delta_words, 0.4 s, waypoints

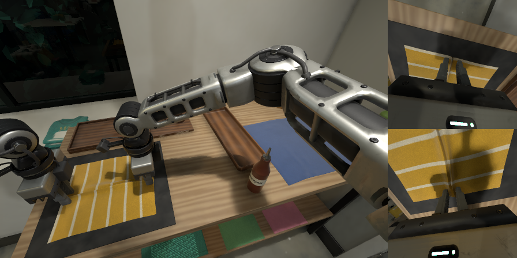R -131 423 287, 0 100 0, -27 0 96, 18. L -337 423 230, 0 100 0, -28 0 96, 19. Base. Camera 1239, 0 64 77, 100 0 0

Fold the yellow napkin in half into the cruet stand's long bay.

R down 4 away 1 tipaway 0 close 4 L down 4 cw 1 close 5 B500500500
